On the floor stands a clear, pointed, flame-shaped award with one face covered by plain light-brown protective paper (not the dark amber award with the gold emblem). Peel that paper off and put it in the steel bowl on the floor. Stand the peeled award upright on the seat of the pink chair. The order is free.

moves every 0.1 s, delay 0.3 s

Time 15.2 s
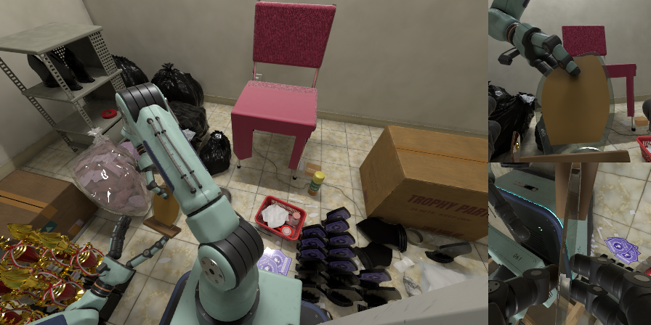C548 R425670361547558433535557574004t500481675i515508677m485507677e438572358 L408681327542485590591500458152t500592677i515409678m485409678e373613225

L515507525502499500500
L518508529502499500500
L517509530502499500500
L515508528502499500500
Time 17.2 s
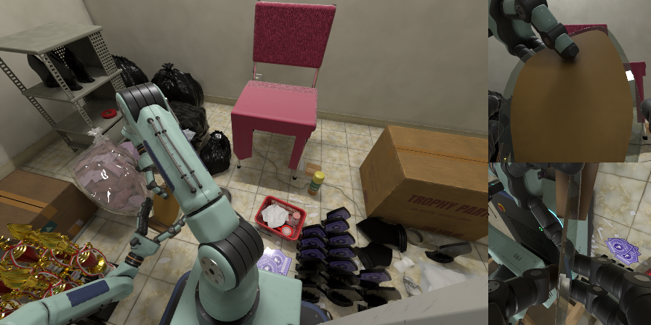C548 R425670361547558433535558574004t500481675i515508677m485507677e438572358 L421687350540481589591502459145t500585677i515416678m485417678e383626242

Lt500497500i500499500m500504500
Lt500502500i500499500m500504500
Lm500504500
Lm500504500
Lm500504500
Lm500504500
Lt500491502i500506502m500504501
Lt500478504i500516504m500513502
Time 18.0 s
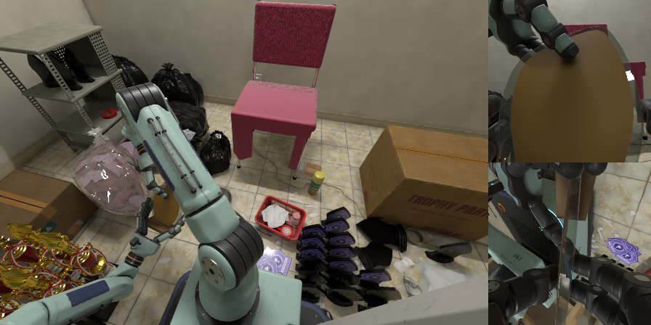C548 R425670361547558433535558574004t500481675i515508677m485507677e438572358 L421687350540481589591502459142t500585677i515416678m485424679e383626242

Lt500467504i500525504m500522502
R500500500500500500500t500517493i500485494m500487494 Lt500467503i500526504m500525502
Rt500504499i500496499m500497499 Lt500467503i500528504m500525502
Rt500499500i500501500m500501500
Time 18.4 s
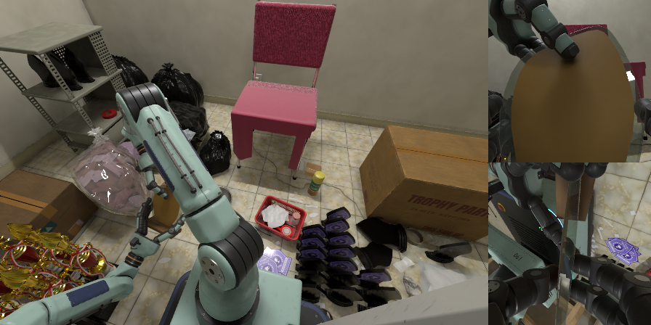C548 R425670361547558433535558574004t500481675i515508677m485507677e438572358 L421687350540481589591502459134t500580678i515419679m485428679e383626242

hold
Rt500500499i500501499
Rt500500499m500501499
Rt500497500i500503500m500504500
Rt500492500i500511500m500512500
Rt500487501i500517501m500518501
Rt500487501i500517501m500518501
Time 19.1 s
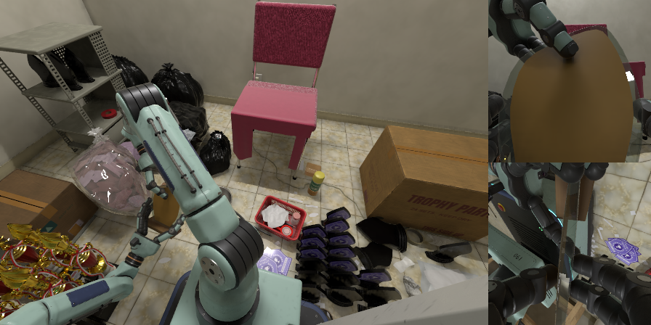C548 R425670361547558433535558574010t500478676i515511677m485510677e438572358 L421687350540481589591502459133t500580678i515419679m485428679e383626242

Rt500488501i500515501m500515501
Rt500489500i500513500m500513500
Rt500488500i500512500m500512500
Rt500489500i500511500m500511500
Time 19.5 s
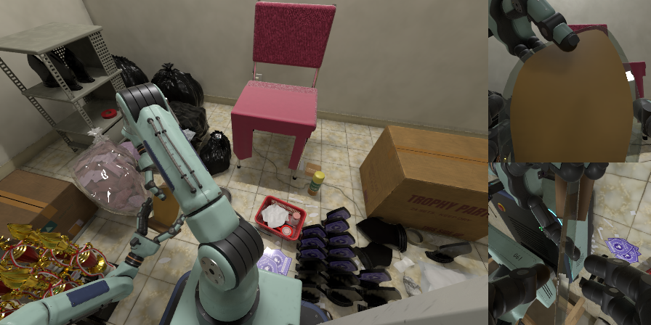C548 R425670361547558433535558574046t500462677i515531679m485531678e438572358 L421687350540481589591502459133t500580678i515419679m485428679e383626242

Rt500494500
Rt500498500
Rt500501500
Rt500502500
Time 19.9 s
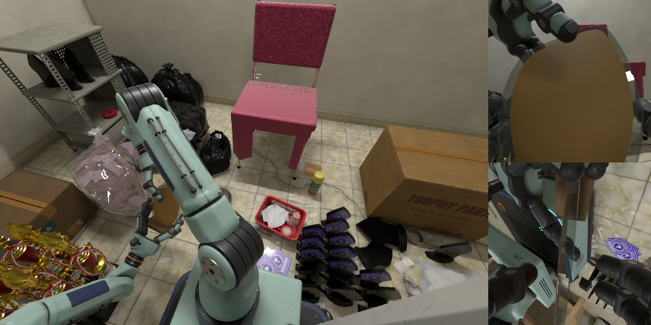C548 R425670361547558433535558574069t500451677i515543678m485543678e438572358 L421687350540481589591502459133t500580678i515419679m485428679e383626242

R499498501t500503500
R495493507t500503500
R489487515
R483480524
R480476528
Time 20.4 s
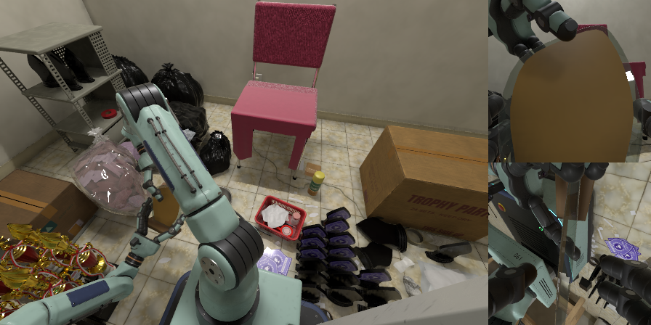C548 R425669362547558433535558574067t500454677i515543678m485543678e438573358 L421687350540480589591502459133t500580678i515419679m485428679e383626242

R483479524
R489486516
R495493507
hold
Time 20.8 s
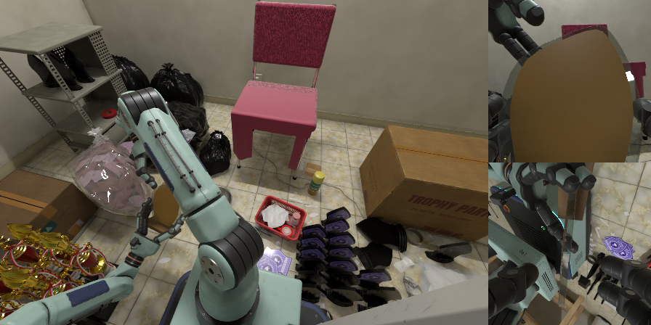C548 R417661372547558433535557574066t500455677i515543678m485543678e436578360 L421687350540481589591502459133t500580678i515419679m485428679e383626242

hold
R500500500
hold
Rt500499500i500501500m500501500
Rt500491503i500510502m500510502
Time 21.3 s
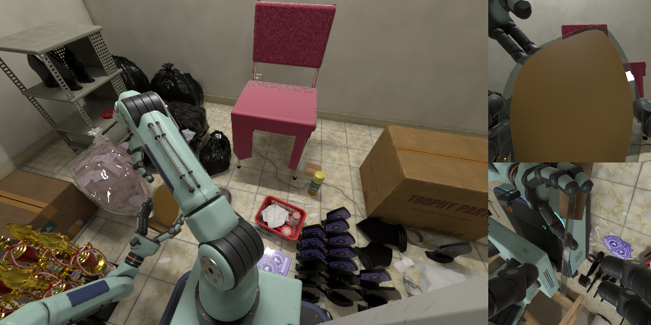C548 R416659374547558433535558574066t500455677i515543678m485543678e436580361 L421687350540481589591502459133t500580678i515419679m485428679e383626242

Rt500476504i500525503m500525503
Rt500463502i500534502m500539501
Rt500464498i500533499m500537498
Rt500479497i500522497
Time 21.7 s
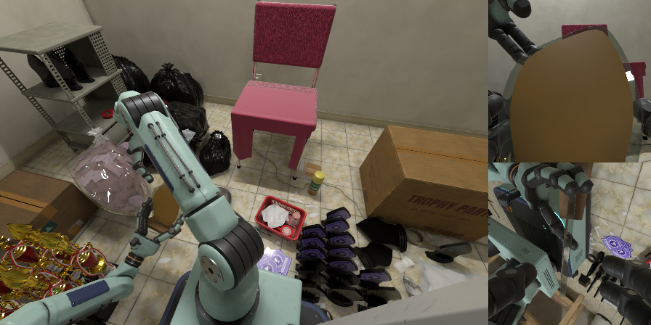C548 R416659374547558433535558574085t500445680i515553681m485553681e436580361 L421687350540481589591502459133t500580678i515419679m485428679e383626242

Rt500488496i500514496m500511497
Rt500494498i500507498
Rt500496499
Rt500502500i500498500m500498500 L500500500
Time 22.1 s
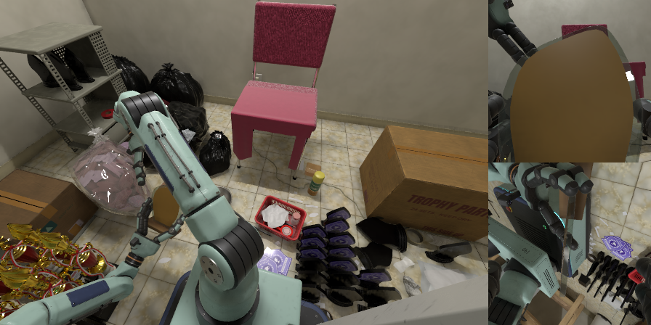C548 R416659374547558433535558574152t500411678i515586679m485589679e436580361 L421687350540481589591502459133t500580678i515419679m485428679e383626242

Rt500507500i500493500m500494500 L499504500498500501500
Rt500510500i500490500m500491500 L498510499495499502500
Rt500510499i500490499m500490499 L497517499491499503500
R500501500t500510500i500490500m500490500 L496525499488499504500
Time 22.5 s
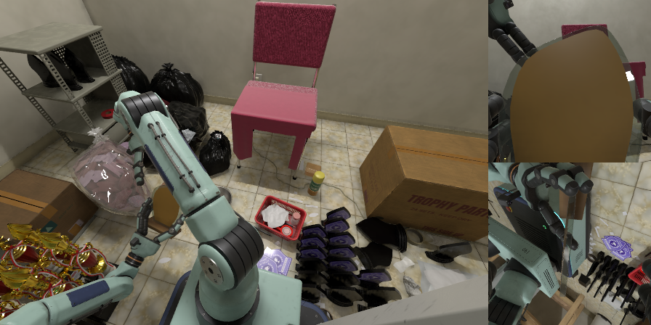C548 R416659374547558433535558574150t500412677i515585679m485586678e436580361 L420689350540482590591502459133t500580678i515419679m485428679e383626242

R501507501501500502500t500508500i500490500m500490500 L495531499485498505500
R502515501503499504500t500507500i500489500m500489500 L494536498483498506500
R503525501505498507500t500506500i500489500m500489500 L494536498482498506500
R503534501506498509500t500506500i500489500m500489500 L494535499483498506500
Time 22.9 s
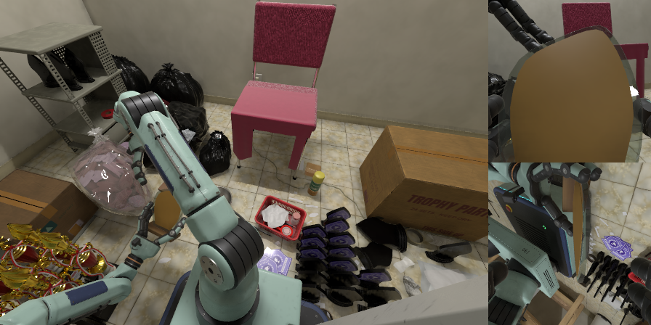C548 R416660375546558433534558574129t500423677i515574678m485575678e436580361 L419699350539498592592500461133t500580678i515419679m485428679e385622244

R503540502508498511500t500507500i500489500m500489500 L495533499484498506500e516488517
R502543503509498511500t500508500i500489500m500488500 L495532499484498506500
R503544503509498512500t500508500i500489500m500488500 L495531499484498506500
R504548503509497513500t500509499i500488498m500488499 L494533499484498506500
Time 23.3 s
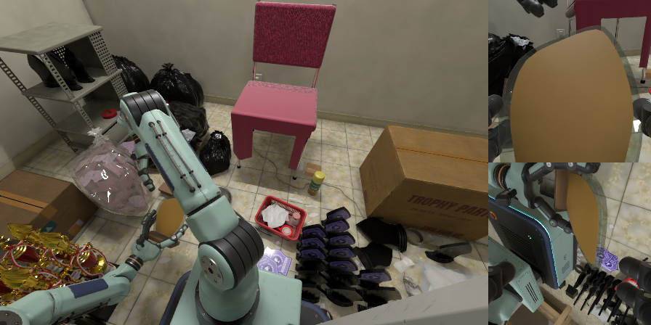C548 R417676375540570441524554580105t500432677i515559678m485560678e437578361 L416716349536526590593499463133t500580678i515419679m485428679e390618249

R504549502510497514500t500509499i500488493m500488494 L495534500483498507500
R504551502511497515500t500509500i500488488m500488489 L494535500482498507500
R505551503511497515500t500509500i500489485m500489485 L494535500482498507500
R505552504511497515500t500510498i500490488m500490487 L494536500483498507500
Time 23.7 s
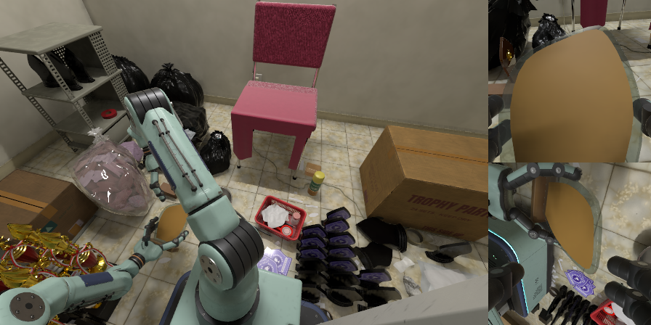C548 R419697376529582451512548587079t500443676i515543674m485544675e440577362 L414731349531548582594499466133t500580678i515419679m485428679e397616256

R505553503511497515500t500510493i500497494m500496493 L495536500483497507500
R506554503511497515500t500511488i500497498m500497497 L495536500483497506500
R506554502510497514500t500510484 L495535500485498506500
R504555499509497512500t500510489i500499499 L496532500488499505500
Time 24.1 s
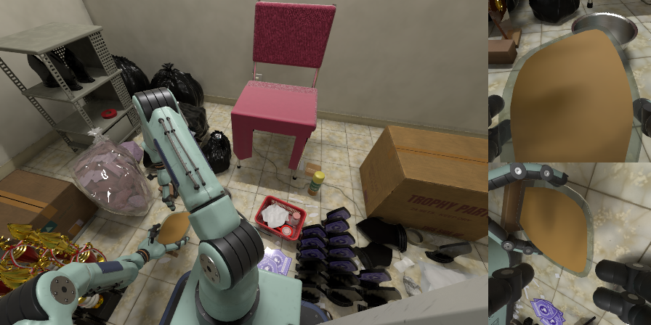C548 R420717378515592463500538593057t500453674i515533661m485533661e443580366 L411746349524567570595499468133t500580678i515419679m485428679e406619264

R501555495508498510500t500508499i500495498m500495498 L497529499491499504500
R499554489505499507500t500497504i500499500m500499500 L498525500495499502500
R497551485503499505500t500498498 L499523500
R496546484t500499497i500501500m500500501 L499519500
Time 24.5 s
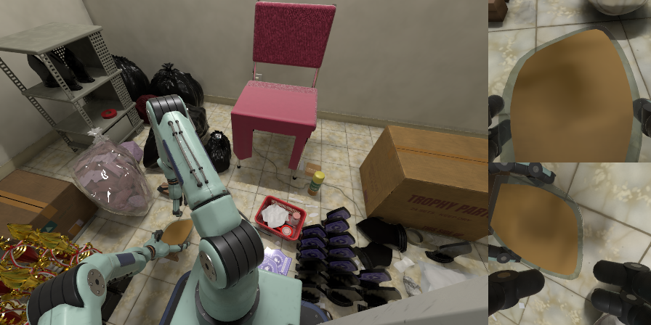C548 R421743377500597475491525597041t500467661i515530659m485531659e446590372 L409761348518580557596499470133t500580678i515419679m485428679e414627268

R496537486t500507496i500496499m500495499 L500515500500500501500
R497526490t500501499i500501500m500501500 L500510500
R498516493t500500499i500499500m500500499 L500506500
R499508497t500499500i500503501m500503501
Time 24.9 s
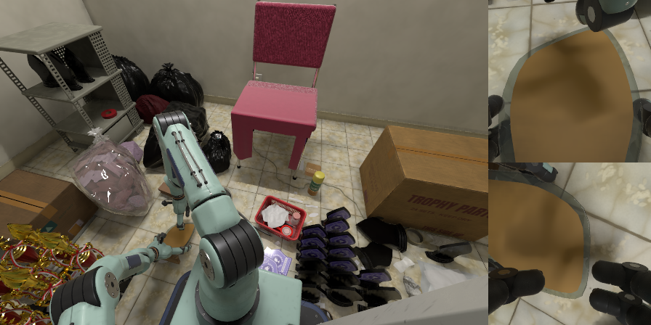C548 R419761371497597477490523597039t500467659i515529659m485529659e443606375 L409769348518581556596500470133t500580678i515419679m485428679e415635269

hold
Rt500501500 L500501499
Ri500501500
Lt500472503i500525504m500522502
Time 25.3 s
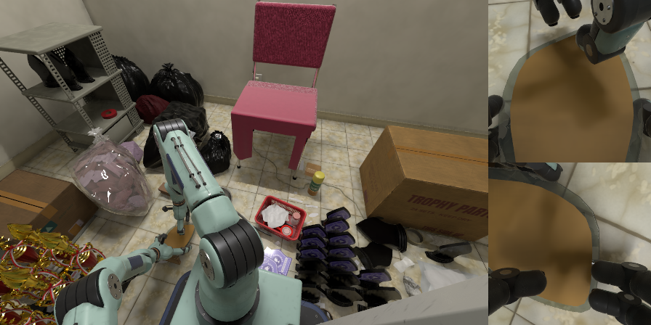C548 R419764370497597477490523597042t500467659i515531660m485531660e441610375 L409770349516581556596501471133t500580678i515419679m485429678e415637268

Lt500487502i500511502m500510501
Lt500500501i500499500m500500501
Lt500500501m500499500
Li500499500m500499500
Lt500498500i500499500m500498500
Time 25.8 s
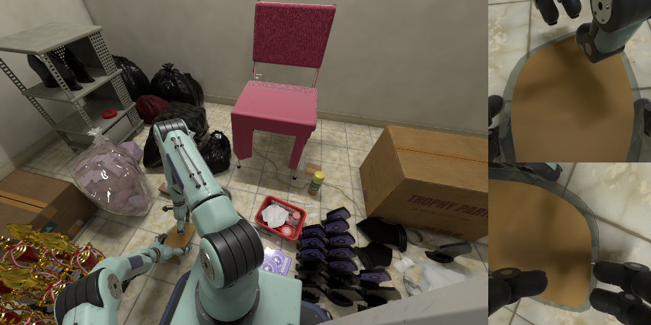C548 R419764370497597477490523597042t500467659i515532660m485531660e442610375 L409770349516581556596501471135t500582677i515419679m485429678e415637268

Lt500499500i500498500m500497500
Lt500503500i500494500m500492500
Lt500507500i500494500m500484500
Lt500507500i500495500m500479499
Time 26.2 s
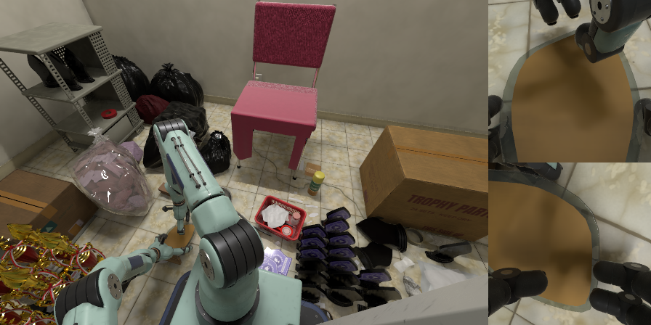C548 R419764370497597477490523597042t500467659i515532660m485531660e442610375 L409770349516581556596501471139t500584677i515416678m485428678e415637268

Lt500506500m500483498
Lt500502500m500495499
Lm500503501
hold
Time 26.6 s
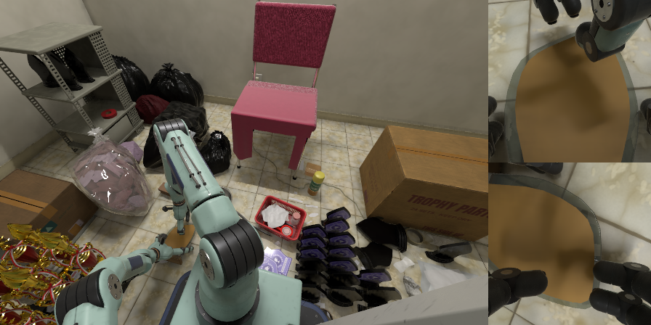C548 R419764370497597477490523597042t500467659i515532660m485531660e442610375 L409770348517581556596500471152t500591677i515410678m485406677e415637268

hold
Lt500498500i500502500m500504500
Lt500495500i500505500m500506500
hold
Lt500496499i500504499m500504499
Lt500497500i500504500m500504500
Lt500497500i500504500m500505500
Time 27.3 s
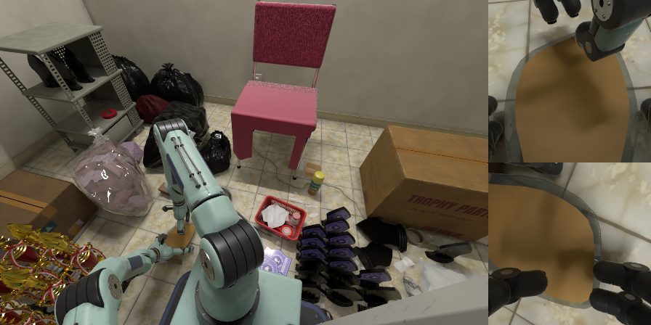C548 R419764370497597477490523597042t500467659i515532660m485531660e442610375 L409770348517581556596500471150t500587677i515414679m485414678e415637268

Lt500497500i500505500m500505500
Lt500497500m500505500
Lt500502500i500501500m500506500
Li500499500m500506500
Lm500506500
Lm500506500
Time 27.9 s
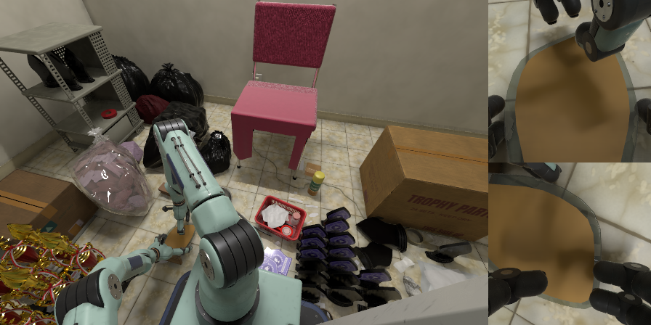C548 R419764370497597477490523597042t500467659i515532660m485531660e442610375 L409770348517581556596500471142t500586677i515419678m485424677e415637268

Lt500497500i500501500m500503501
Lt500485503i500511502m500511502
Lt500472504i500521504m500521503
Lt500466504i500526504m500529503
hold
R500502500501500500500 Lt500466503i500527503m500529502
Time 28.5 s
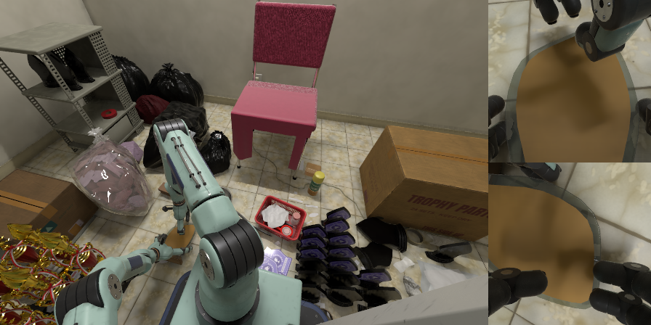C548 R419764370497597477490523597042t500467659i515532660m485531660e442610375 L409770348517581556596500471136t500582677i515421678m485425678e415637268

R500506500
R500512500502500501500
R500517501504499501500
R500517500
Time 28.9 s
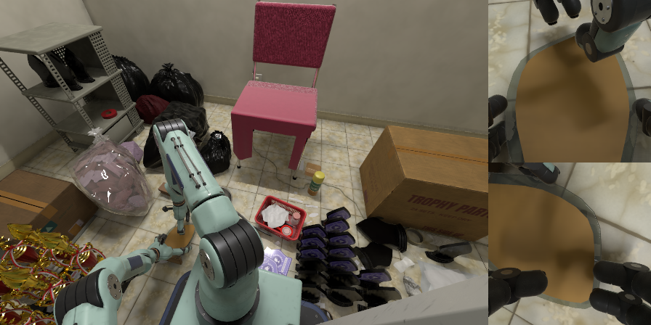C548 R419765370497597478490522597042t500467659i515532660m485531660e441611375 L409770348517581556596501470134t500581678i515422679m485426678e415637268

R499513500503500500500
R500507501
R500502500
hold
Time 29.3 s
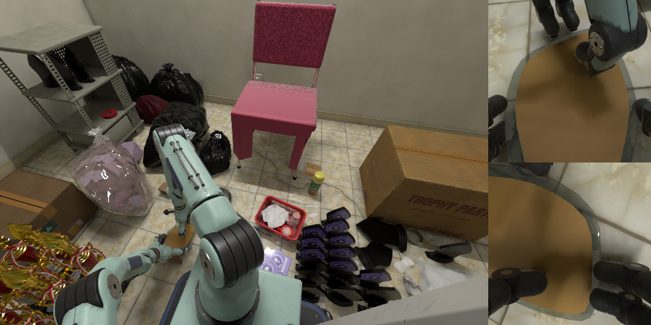C548 R419771370496598482489518598042t500467659i515532660m485531660e439616375 L409770348517581556596501470134t500581678i515422679m485426678e415637268

hold
R499500502
R499500503
hold
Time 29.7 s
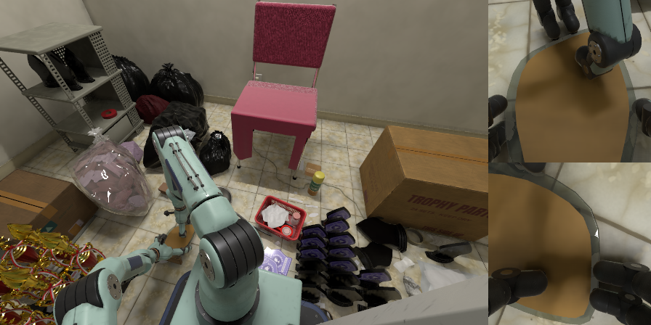C548 R419772370496598483489517598042t500467659i515532660m485531660e439616375 L409770348517581556596501470134t500581678i515422679m485426678e415637268

R500501501
R500505500
R500509499
R500512498
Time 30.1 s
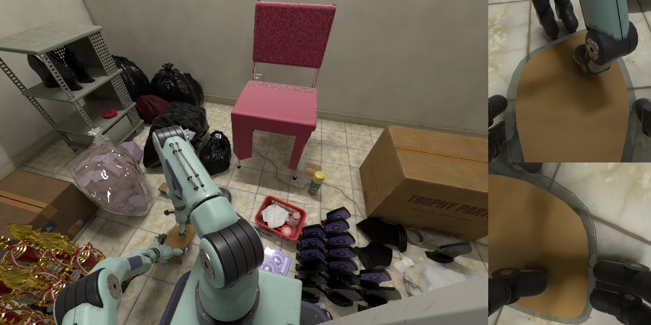C548 R419772371496598483489517598042t500467659i515532660m485531660e439617375 L409770348517581556596501470134t500581678i515422679m485426678e415637268

R500513496
R500513494i500502502m500503503
R501512491
R501511489i500503504
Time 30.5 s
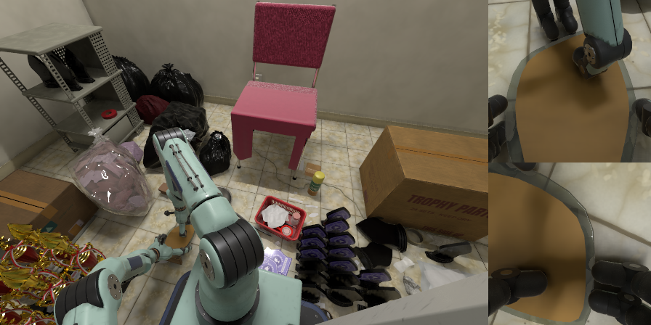C548 R419774372496599484489516598040t500467657i515530658m485529657e438619375 L409770348517581556596500471134t500581678i515422679m485426678e415637269

R502511487t500500502i500503504m500504505
R502511485
R502511484t500498503i500502505m500503506 L501501501
R502511483t500496504
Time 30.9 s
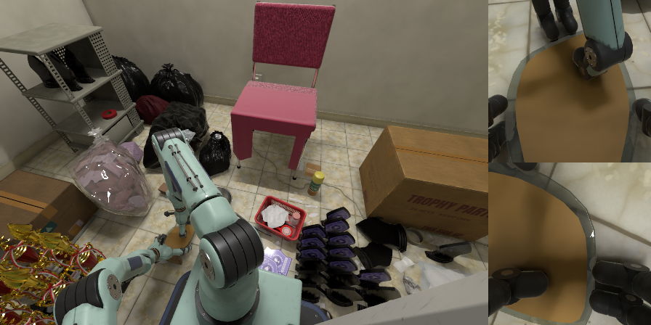C548 R418774371496599485489515598040t500469657i515531658m485531657e438618374 L409770348517581557596500471134t500581678i515423679m485426678e415637269

R503511482m500502506
R503512481t500495503
R503513482i500500504m500500505
Rt500495502
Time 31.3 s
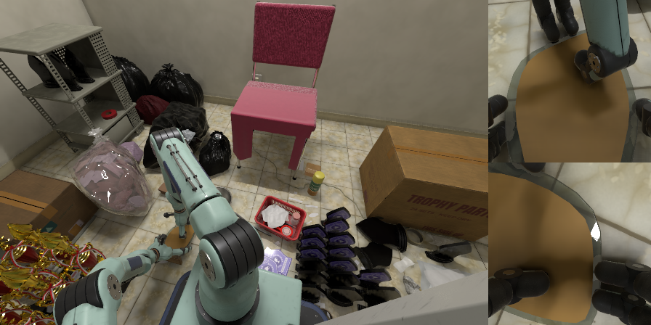C548 R418773369496599486489514598042t500469658i515533660m485534659e436617374 L409770349517581557596500471134t500581677i515423679m485426678e415637269

Rt500498501i500501502m500499503
Rt500502499i500498500m500496500
Rt500505498i500496499m500494499
Rt500506498i500494499m500492499
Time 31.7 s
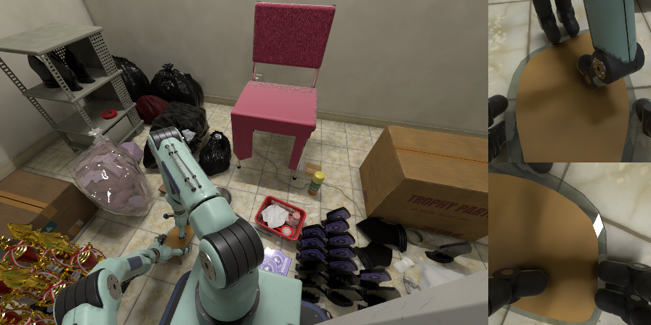C548 R419773368496599487489513599046t500467659i515535661m485536660e436616373 L409770348517581557596500471134t500581677i515423679m485426678e415637269

Rt500504499m500492500
R502512486i500495501m500493501
Rt500499501m500494501
Ri500496501
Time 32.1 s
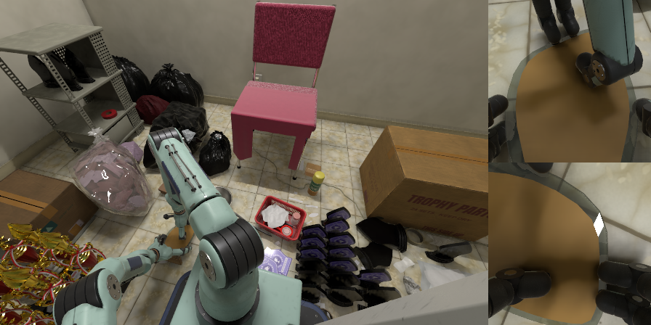C548 R419773368496599486489513599041t500473656i515535658m485537657e436617373 L409770348517581556596500470134t500581677i515423679m485426678e415637269

Rm500495501
hold
R503502487t500498501i500497502m500495502
R503487490
R503481493t500495502i500494501m500493502
R501486499m500494500
Ri500498500m500498500
L500501500
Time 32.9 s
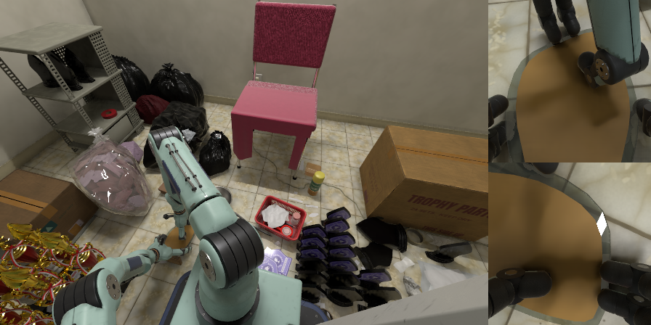C548 R419769365496599484489516598040t500470657i515533660m485533660e437613373 L409770348517581557595500470134t500581677i515423679m485427678e415637268

R500500501
hold
hold
R499502503500499500500
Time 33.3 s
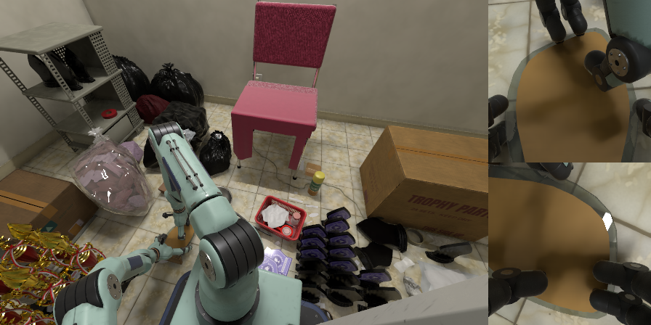C548 R420767367497598483488517598041t500467659i515531660m485531660e438611375 L410769350517581557596500471134t500581677i515423679m485427678e416636270

R498504506
R497507510500498501500 L501501500
R497509513500498501500
R497509512500498500500
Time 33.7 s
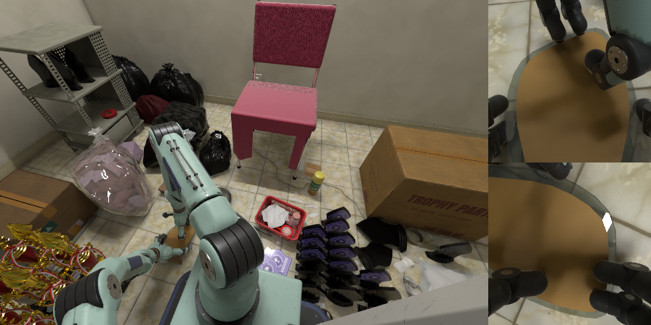C548 R419768366496598483488517598041t500467659i515531660m485531660e438613374 L409770348517581557596500470134t500581677i515423679m485427678e415637268

R497506508500499500500
R498503504
hold
hold
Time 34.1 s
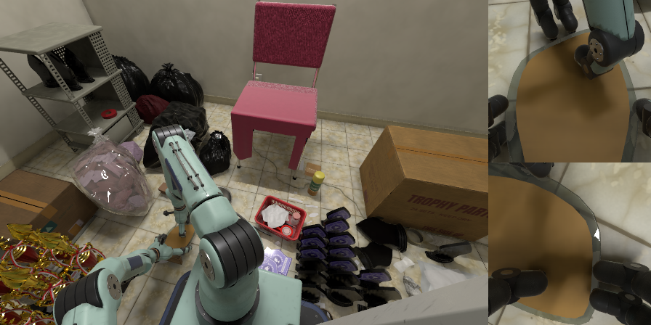C548 R418771371496598482486517598041t500467659i515531660m485531660e439617375 L409770348517581557596501471133t500581677i515423679m485427678e415637268

R500501499
R500503498
R500507498
R500510498
R500512498m500501501
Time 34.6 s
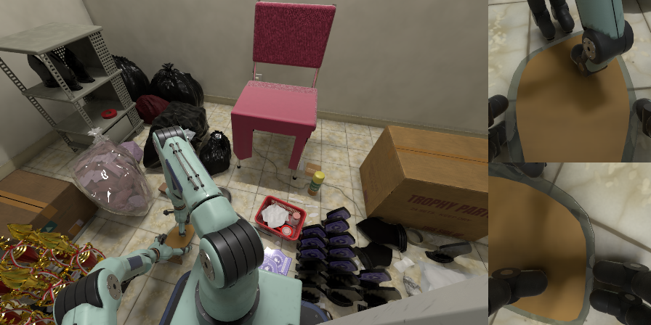C548 R418772371496598482486517598041t500467659i515531660m485531660e439617375 L409770348517581557596501471133t500581677i515423679m485427678e415637268

R500515497m500502502
R500515496i500503502m500503503
Ri500504503m500504504
Ri500504504m500505505
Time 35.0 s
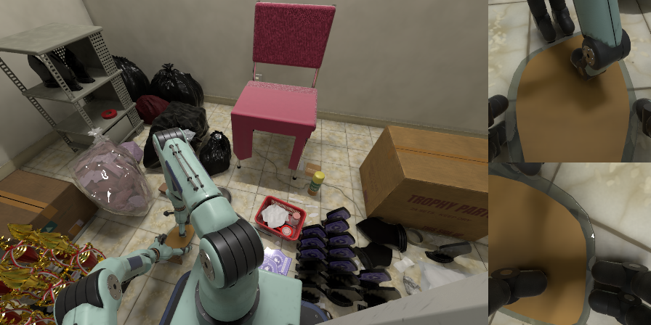C548 R418774372496598483486516598040t500466657i515529658m485529657e438619375 L409770349517581557596500471133t500581677i515423679m485427678e415637269

R501514496t500501503i500505505m500505506
Rm500506506
R501514494t500502504i500506506m500507507
R501514492
R502514490i500507506m500508508
R502514488m500508507
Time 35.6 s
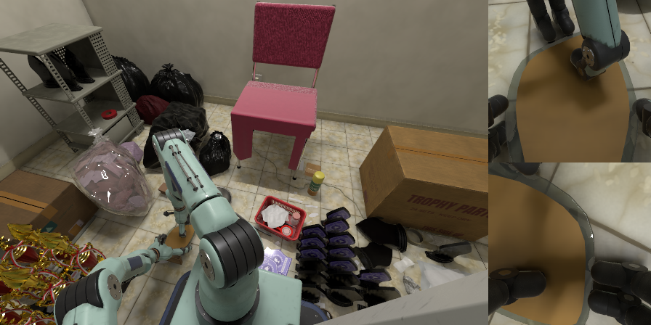C548 R417774372496599483486516598040t500466657i515529658m485529657e438619375 L409770349517581557596500471133t500581677i515423679m485427678e415637269

R502514487t500499503i500506505
R502514485t500498503m500507507
R502514484t500496503i500504505
R503514482
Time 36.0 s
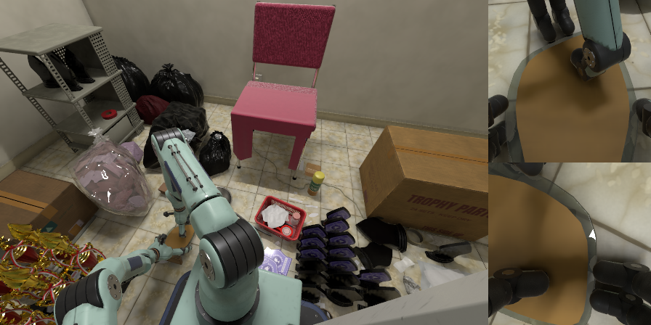C547 R418770373496599485486514598040t500470658i515533660m485533659e437614376 L409766351517581557596500471133t500581677i515423679m485427678e416633271

R503515483t500494503i500501504m500503506
Rm500501506
R502516485t500494502i500497503m500499505
Rt500494502i500496502m500498505
